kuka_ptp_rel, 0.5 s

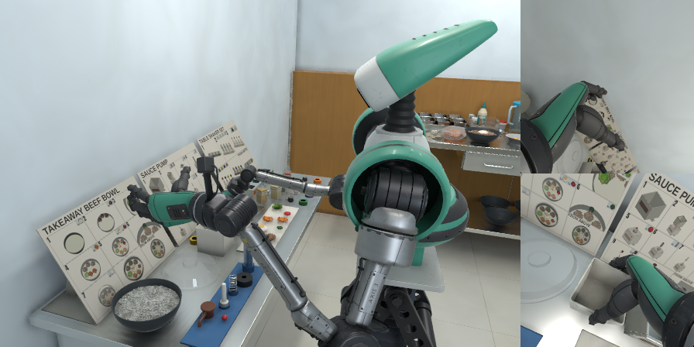R joints 19 27 -8 86 36 -63 12, 556 -280 92, 1 25 -97, 100 -5 0, 96, tips 17 -13 122, 21 106 124, 4 103 125, -13 103 121, -28 106 101. L joints 7 22 22 134 53 -62 94, 477 248 471, 56 -83 10, -81 -51 28, 96, tips 15 12 123, 21 -106 124, 4 -106 125, -13 -107 122, -28 -104 102. Torso joints 414. Base. Camera 83 987 797, 22 -91 -35, -97 -24 1

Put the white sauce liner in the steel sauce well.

R: PTP_REL {A1 1.82, A2 2.10, A3 1.34, A4 5.01, A5 1.31, A6 -6.41, A7 2.10}
R: GRIP(87.6)
R: SET_thumb({thumb_x -1.1, thumb_y -0.7, thumb_z -0.6})
R: SET_little({little_x 0.1, little_y -0.9, little_z -0.1})
L: PTP_REL {A1 -0.17, A2 -0.02, A3 0.21, A4 0.20, A5 0.15, A6 -0.04, A7 -0.02}
